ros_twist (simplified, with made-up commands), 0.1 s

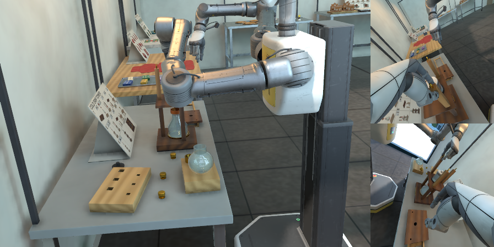R 363 -561 343, 0 0 -100, 45 89 0, 18, tips 15 27 134, 17 75 135, 7 47 80, -11 44 71. L 478 -190 378, -16 -6 -99, -13 99 -4, 6, tips 16 -35 133, 18 -65 135, 7 -49 68, -11 -47 60. Base. Camera 456 1425 727, 1 -94 -35, -100 2 -7

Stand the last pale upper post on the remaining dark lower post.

right_twist: {linear: {x: 0.000, y: 0.000, z: 0.000}, angular: {x: 0.00, y: 0.00, z: 0.00}}
right_gripper: {position: 0.018}
right_thumb: {thumb_x: 0.000, thumb_y: 0.000, thumb_z: 0.000}
right_index: {index_x: 0.000, index_y: 0.000, index_z: 0.000}
right_middle: {middle_x: 0.000, middle_y: 0.000, middle_z: 0.000}
right_ring: {ring_x: 0.000, ring_y: 0.000, ring_z: 0.000}
left_twist: {linear: {x: 0.002, y: -0.003, z: -0.019}, angular: {x: 0.00, y: 0.00, z: 0.00}}
left_gripper: {position: 0.000}
left_thumb: {thumb_x: 0.000, thumb_y: 0.000, thumb_z: 0.000}
left_index: {index_x: 0.000, index_y: 0.000, index_z: 0.000}
left_middle: {middle_x: 0.000, middle_y: 0.000, middle_z: 0.000}
left_ring: {ring_x: 0.000, ring_y: 0.000, ring_z: 0.000}
cmd_vel: {linear: {x: 0.000, y: 0.000}, angular: {z: 0.00}}
